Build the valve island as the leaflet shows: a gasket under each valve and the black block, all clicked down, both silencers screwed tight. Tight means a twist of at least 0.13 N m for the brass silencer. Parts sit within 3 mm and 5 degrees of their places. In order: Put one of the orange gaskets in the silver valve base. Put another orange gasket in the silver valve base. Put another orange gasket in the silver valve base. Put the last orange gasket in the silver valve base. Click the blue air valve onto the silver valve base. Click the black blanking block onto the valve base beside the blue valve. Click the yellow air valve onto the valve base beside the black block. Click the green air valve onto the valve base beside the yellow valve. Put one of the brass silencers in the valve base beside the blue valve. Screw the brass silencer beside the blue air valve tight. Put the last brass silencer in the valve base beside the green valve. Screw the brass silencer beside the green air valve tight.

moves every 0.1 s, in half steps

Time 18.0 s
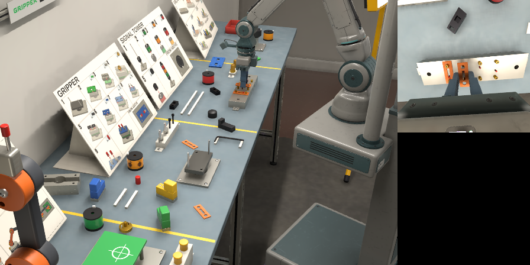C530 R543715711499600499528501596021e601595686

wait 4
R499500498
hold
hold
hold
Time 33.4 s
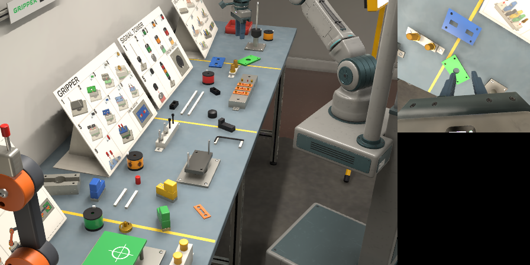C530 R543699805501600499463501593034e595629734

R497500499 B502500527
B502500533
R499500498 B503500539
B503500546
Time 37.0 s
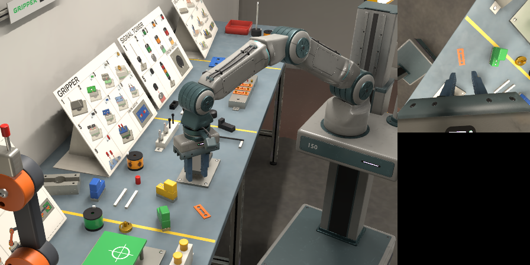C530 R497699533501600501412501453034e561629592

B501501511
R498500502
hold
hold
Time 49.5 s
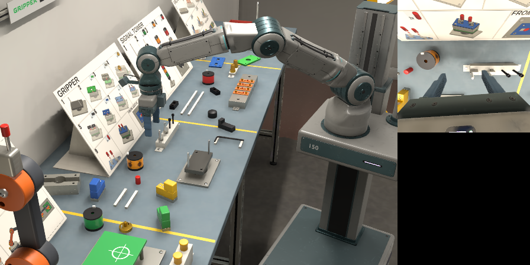C530 R462705610500600499520501598079e548631614

R500500500500500502497
hold
hold
hold
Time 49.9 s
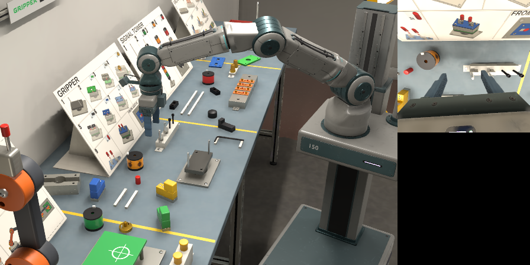C530 R462705610499600500520501598076e548630614

B506500500
B517500500
B531500500
B543500500
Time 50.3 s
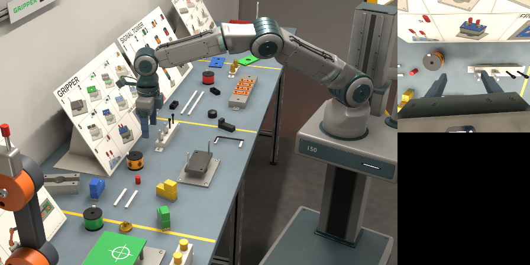C530 R459705605499600499520501598076e545630609

B553500500
B560500500
B566500500
B568500500
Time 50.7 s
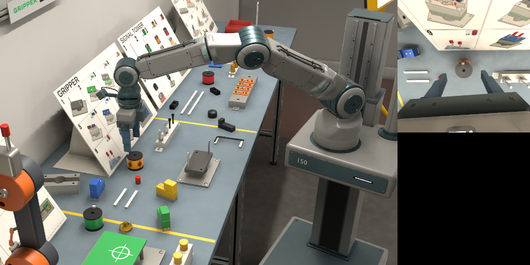C530 R446705584499600499520501598076e533630589

B568500500
B565500500
B560500500
B552500500
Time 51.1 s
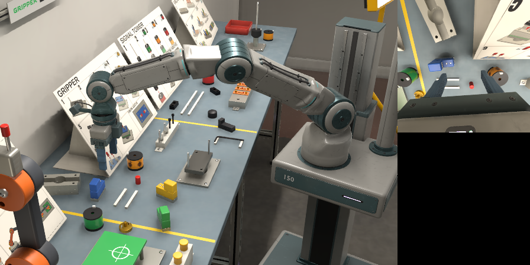C530 R432705561499600500520500598076e519630566

B542500500
B530500500
B517500500
hold
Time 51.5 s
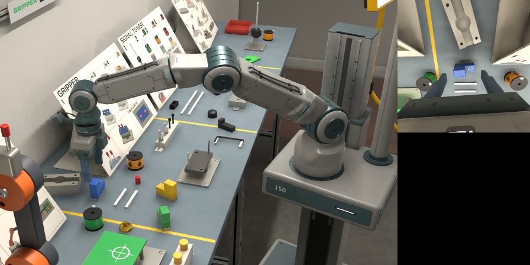C530 R425706550499600500520500598076e512630554

hold
hold
hold
hold
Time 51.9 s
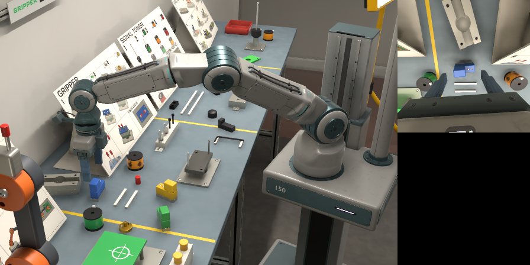C530 R425705550499600500520501598076e512630554

hold
R506522501
R511548502
R509566502
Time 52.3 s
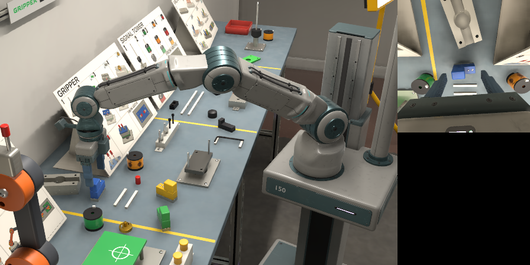C530 R427711550499600500520501598076e512630554

R502568500
R500560500
R500546500
R502524502
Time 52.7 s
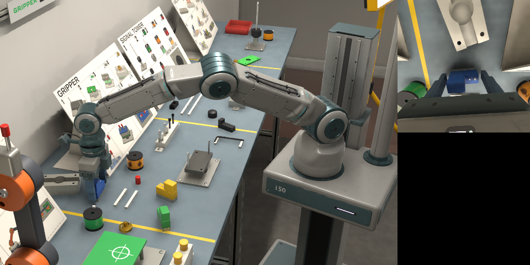C530 R427723550499600500520501598076e510634553

R500508500
hold
R500500500500500500460
R500500500500500500460
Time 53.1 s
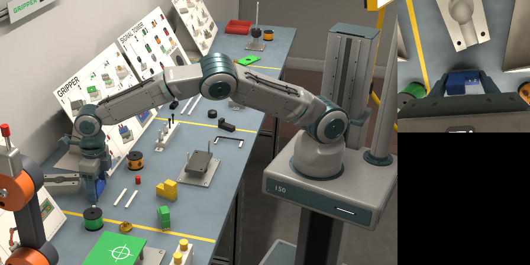C530 R427723550499600500520501598060e509635553

R500500500500500500460
R500498500500500500490
R500498500500500500490
R500498500500500500490
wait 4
R502474500
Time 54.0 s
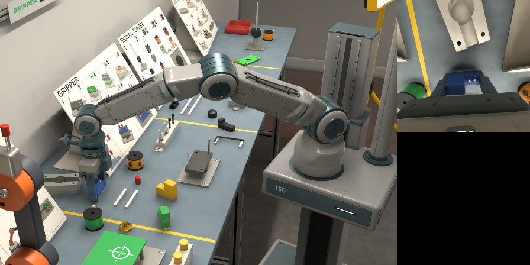C530 R427723550500600500520500598060e509635553

R502446502500502500500
R510412510500510500500
R523402524500518500500
R544418553500526500500
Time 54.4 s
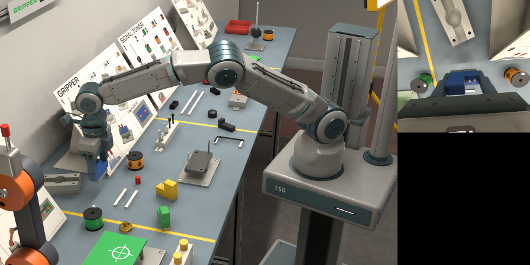C530 R430706553499600500529501596060e514627554

R564450580500532500500
R571480595500532498500
R569494597500530498500
R567500597500528500500
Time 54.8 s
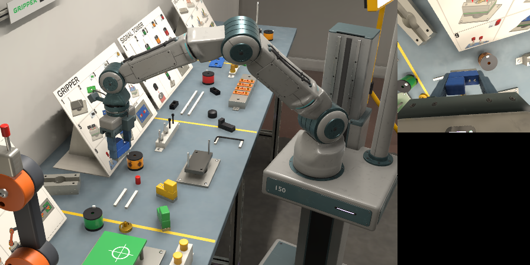C530 R444702572499600499549501587060e524613560

R567500597500528500500
R569500597500528500500
R569502595500528498500
R569500595502528498500
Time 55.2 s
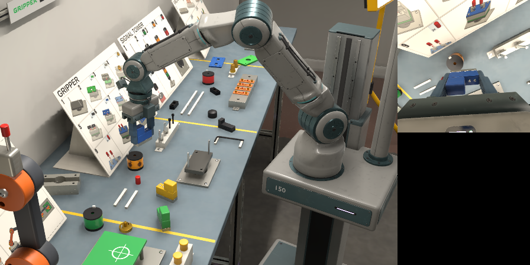C530 R458702592499600499565501576060e532605566

R569498595502530500500
R573496594500530500500
R573496594500528500500
R573498594500528500500
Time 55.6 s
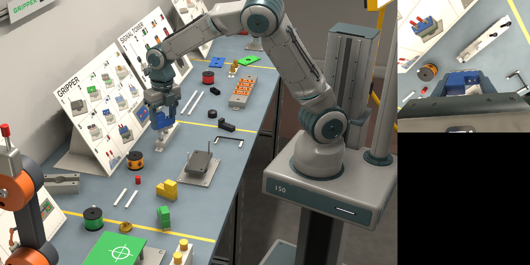C530 R473702611499600500579501561060e538600573

R570500593500528500500
R571500595500528500500
R569500597500528500500
R571500597500528498500
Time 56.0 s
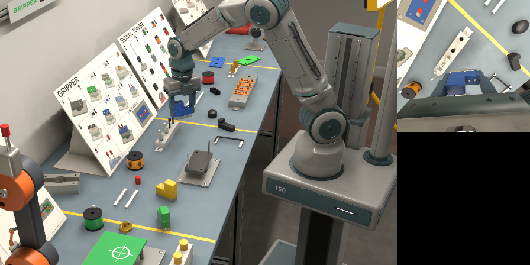C530 R487702631498600499590502543060e543597580

R573500596500528498500
R571500597502530500500
R569500599502530500500
R569500597500528500500
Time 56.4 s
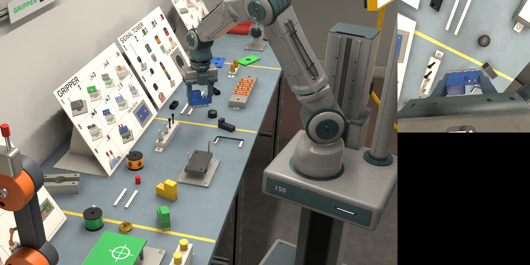C530 R502702650499600500597501524060e543597587

R569500595500528500500
R571500597500528500500
R571500599500528500500
R573502598502528500500
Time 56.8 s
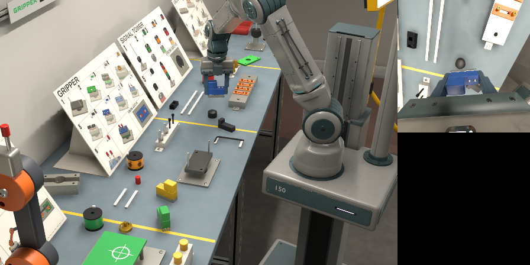C530 R514702668499600500600501506060e542599597

R571504595502528500500
R569502595502528500500
R565502596500528500500
R564504594500528500500
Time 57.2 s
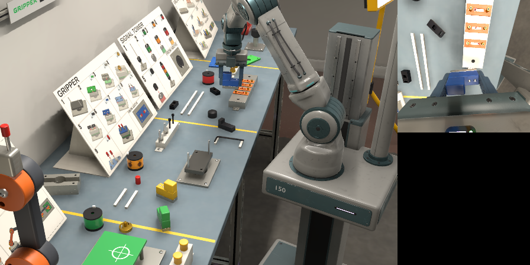C530 R530703690499600500599501484060e540604610

R559508585500528500500
R544522563500520500500e488536553
R527536538500510500500
R514536518502504500500
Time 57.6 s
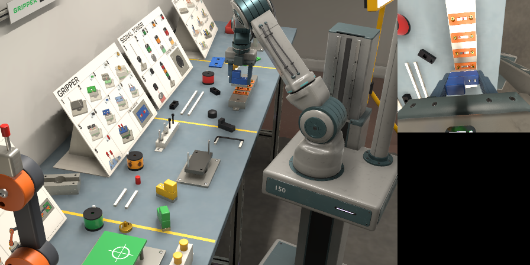C530 R538708701499600500596501472060e537611622

R507526507
R504514501
R500508500
R500504500
